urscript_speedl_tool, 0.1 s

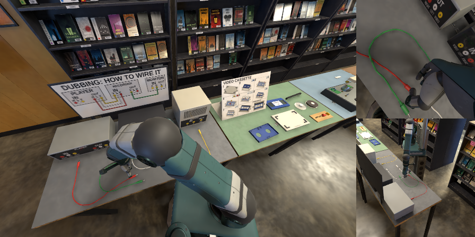R -267 721 169, 28 82 -51, -43 58 69, 16, tips 18 26 107, 17 70 107, 6 44 73. Base. Head 6 52. Camera 750, 0 79 62, 100 0 0

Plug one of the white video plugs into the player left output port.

speedl(in_tool([-0.019, -0.074, -0.104, 0.00, 0.00, 0.00]), a=5)
rq_move(217)
set_thumb([0.000, 0.000, 0.000])
set_index([0.000, 0.000, 0.000])
set_middle([0.000, 0.001, 0.012])
set_base([0.000, 0.000, 0.00])
set_head([0.00, 0.00])
